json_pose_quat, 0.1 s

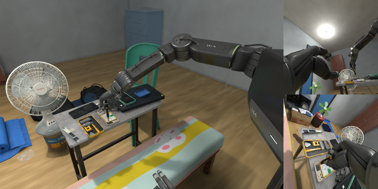R 676 -271 102, 3 -4 -100, 99 -14 3, 5, tips 13 30 104, 20 48 105, 5 49 105, -8 36 46, -19 35 42. L 399 82 110, 53 -82 -19, -42 -7 -90, 41, tips 12 -13 105, 20 -66 106, 5 -66 105, -8 -34 55, -18 -33 50. Camera 416 414 602, 11 -86 -50, -99 -12 0
{"right": {"position": [0.676, -0.271, 0.102], "rotation": [0.023, 0.754, 0.657, -0.002], "gripper": 0.005, "thumb": [0.013, 0.030, 0.104], "index": [0.020, 0.048, 0.105], "middle": [0.005, 0.049, 0.105], "ring": [-0.008, 0.036, 0.046], "little": [-0.019, 0.035, 0.042]}, "left": {"position": [0.399, 0.082, 0.110], "rotation": [0.055, -0.362, 0.680, -0.636], "gripper": 0.041, "thumb": [0.012, -0.013, 0.105], "index": [0.020, -0.066, 0.106], "middle": [0.005, -0.066, 0.105], "ring": [-0.008, -0.034, 0.055], "little": [-0.018, -0.033, 0.050]}}

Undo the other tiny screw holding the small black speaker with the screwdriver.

{"right": {"position": [0.679, -0.271, 0.104], "rotation": [0.030, 0.897, 0.441, -0.003], "gripper": 0.000, "thumb": [0.016, 0.048, 0.097], "index": [0.018, 0.038, 0.101], "middle": [0.004, 0.041, 0.101], "ring": [-0.008, 0.035, 0.047], "little": [-0.018, 0.035, 0.042]}, "left": {"little": [-0.018, -0.033, 0.049]}}
